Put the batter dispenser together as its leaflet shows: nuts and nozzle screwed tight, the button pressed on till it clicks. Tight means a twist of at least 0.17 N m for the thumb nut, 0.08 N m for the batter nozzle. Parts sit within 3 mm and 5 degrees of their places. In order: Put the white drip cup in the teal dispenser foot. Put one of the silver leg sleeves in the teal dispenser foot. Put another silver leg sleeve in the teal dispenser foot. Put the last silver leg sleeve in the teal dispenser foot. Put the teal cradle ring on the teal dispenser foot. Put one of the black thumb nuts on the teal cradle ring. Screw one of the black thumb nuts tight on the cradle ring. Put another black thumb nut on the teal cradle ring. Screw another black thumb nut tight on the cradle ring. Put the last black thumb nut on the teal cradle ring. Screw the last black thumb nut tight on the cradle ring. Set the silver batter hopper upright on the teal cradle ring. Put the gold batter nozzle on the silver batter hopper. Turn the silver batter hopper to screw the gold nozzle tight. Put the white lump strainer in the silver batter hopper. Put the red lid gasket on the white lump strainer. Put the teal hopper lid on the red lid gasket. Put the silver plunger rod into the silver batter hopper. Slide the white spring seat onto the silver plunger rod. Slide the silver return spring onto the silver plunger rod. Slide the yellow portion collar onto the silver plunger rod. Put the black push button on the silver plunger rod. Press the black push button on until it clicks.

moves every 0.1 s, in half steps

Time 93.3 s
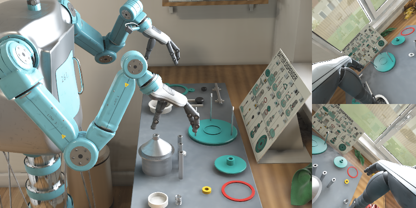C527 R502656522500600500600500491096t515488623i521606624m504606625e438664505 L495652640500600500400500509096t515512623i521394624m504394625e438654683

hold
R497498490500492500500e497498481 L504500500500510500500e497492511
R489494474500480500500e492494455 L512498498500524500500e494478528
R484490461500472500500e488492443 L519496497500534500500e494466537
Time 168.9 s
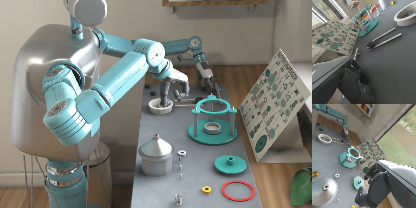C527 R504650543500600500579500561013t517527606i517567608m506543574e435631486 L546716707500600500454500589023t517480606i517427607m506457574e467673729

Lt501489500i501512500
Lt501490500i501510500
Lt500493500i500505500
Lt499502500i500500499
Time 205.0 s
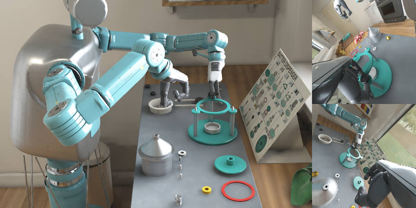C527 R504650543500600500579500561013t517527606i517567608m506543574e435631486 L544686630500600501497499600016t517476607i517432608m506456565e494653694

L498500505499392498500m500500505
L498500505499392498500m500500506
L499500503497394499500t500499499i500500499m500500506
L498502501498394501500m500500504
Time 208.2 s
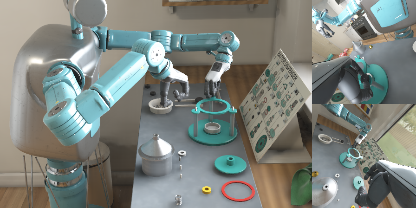C527 R504650543500600500579500561013t517527606i517567608m506543574e435631486 L544686629500600499551501586011t518472607i518435608m507455563e497645676

L501502502504440498500t500502500i500498499e493538594
L501500502500426500500t500503501i500498500
L499500503500412500500t499504501i499496500
L500502504500398500500t499504500
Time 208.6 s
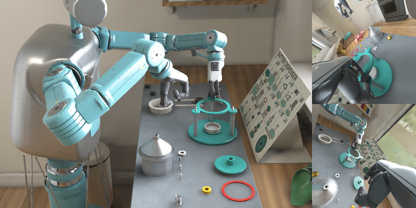C527 R504650543500600500579500561013t517527606i517567608m506543574e435631486 L544686629500600502495498600017t518476608i517432608m507455563e494653695

L498500505498392501500t499502499m500501503
L497500504497394499500t500500499m500501506
L496500502497394499500e488514524
L498500501498394501500m500500506
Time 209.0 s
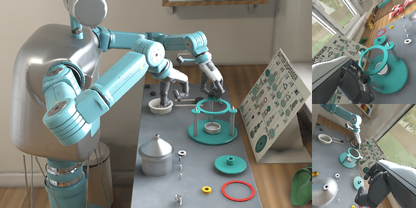C527 R504650543500600500579500561013t517527606i517567608m506543574e435631486 L543686630500600501426499568018t517476607i517430608m507457568e490656707

L499500503498392501500m500500506
L499498503500390500500t500498500i500502500m500500505
L498498501502388499500t500495500i500505500
L497498499502390499500
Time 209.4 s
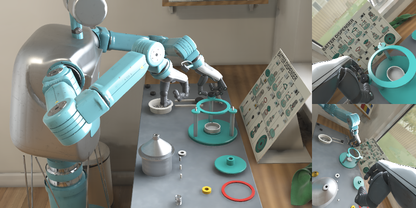C527 R504650543500600500579500561013t517527606i517567608m506543574e435631486 L543686630500600499400500495013t517474607i517433608m507457574e492657698

L497500499502426499500t500496500i500505500
L498502501502474499500t500502500i501505500
L501502502503532501500t500501499i500502499
L503502501501580502500t500499499i500503498m500500498e489494565
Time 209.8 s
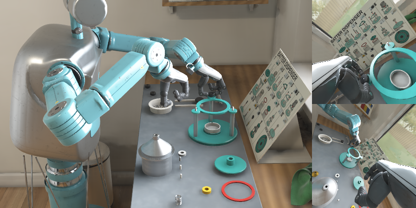C527 R504650543500600500579500561013t517527606i517567608m506543574e435631486 L543686630500600500400500490012t517474606i518436608m507457574e493657693

L502502499501606502500t500496498i501504497m500500497
L502500499500612500500m500500497
L503500496498612501500t500495498i501506498m500500497
L503498496498610501500t500496499m500500497
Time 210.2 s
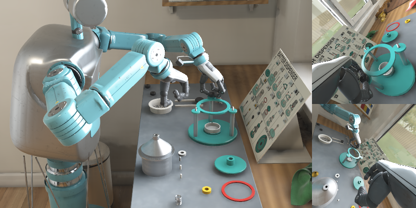C527 R504650543500600500579500561013t517527606i517567608m506543574e435631486 L544686630499600501424499565010t517471606i518437607m507457570e490656706

L503498496498608501500m500500497
L503500496498606501500m500500497
L500500496499608498500m500500497
L500498496499610498500
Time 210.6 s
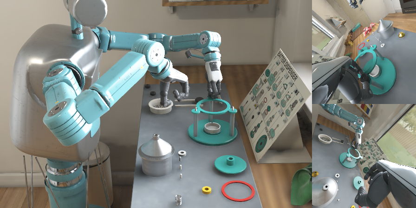C527 R504650543500600500579500561013t517527606i517567608m506543574e435631486 L544686630500600501492499600009t518471606i518437608m507456566e492655700

L500498496500600500500m500500497
L498498496500582500500
L499500498501570497500
L499500498502558499500t500498499i501504499m500499499
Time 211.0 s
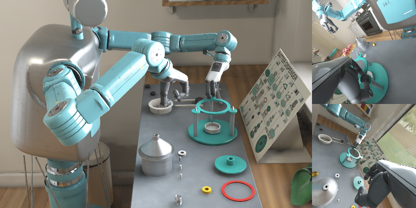C527 R504650543500600500579500561013t517527606i517567608m506543574e435631486 L544686629500600499548500588009t518471606i518436608m507456564e496648681

L499498498t500499500i500501500m500500501
L500498500502498499500t500501500i500499500
L501500502502464499500t500502500i500498500
L499502503502440499500i500498499e491540595
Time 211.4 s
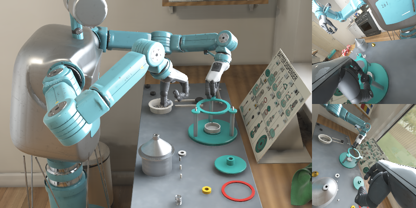C527 R504650543500600500579500561013t517527606i517567608m506543574e435631486 L544686629500600500540500592012t518473607i518435608m507456565e496648680

L500500504502426499500t499503500i499497500
L500500504500410500500t499504500i499496500
L500502504500396500500
L500502504499394498500t500501500m500500504
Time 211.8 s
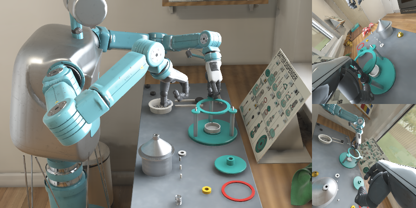C527 R504650543500600500579500561013t517527606i517567608m506543574e435631486 L544686630500600502474498597018t517477607i517431608m507456565e492655700

L499500503497394499500m500500506
L496500502497394499500m500500506
L496500502498394501500t500497500i500503500m500500506e500494504
L499500503498392501500t500494500i501505500
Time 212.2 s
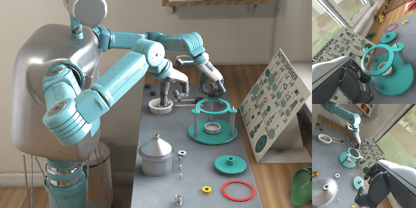C527 R504650543500600500579500561013t517527606i517567608m506543574e435631486 L543686631499600501414499551015t517475607i517432608m507457573e490655706

L498498501499396498500i501505500
L500498500499432498500i501505500
L500498500500480500500t500503499i500501499
L502500499501540502500t501500498i500502498m500500499
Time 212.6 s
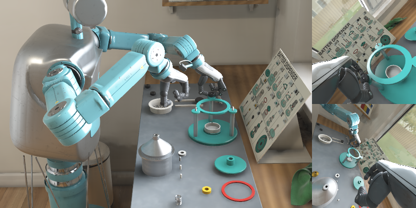C527 R504650543500600500579500561013t517527606i517567608m506543574e435631486 L543686630500600500402500519012t517473607i518435608m507457574e492655701

L504502498501584502500t501497498i501504498m500500497
L502500499500604500500i501505498
L502498499500606500500m500500497
L503500496498606501500t500495499i501506498m500500497
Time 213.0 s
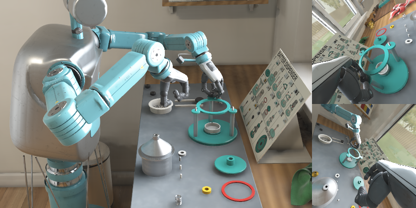C527 R504650543500600500579500561013t517527606i517567608m506543574e435631486 L544686630500600501440499580010t518472606i518436607m507457570e490655707

L503500496498606501500i501507498m500500497
L501500497498608501500m500500497
L501500497500608500500m500500497
L499500498499598498500t499495498m500500497
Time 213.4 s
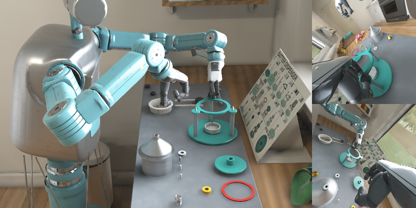C527 R504650543500600500579500561013t517527606i517567608m506543574e435631486 L544686629500600501513499599009t518471607i518437608m507457567e494653695

L499500498499580498500m500500497
L499500498500568500500
L499500498500556500500t499497498i501506497m500499498
L499500498502532499500t499496498
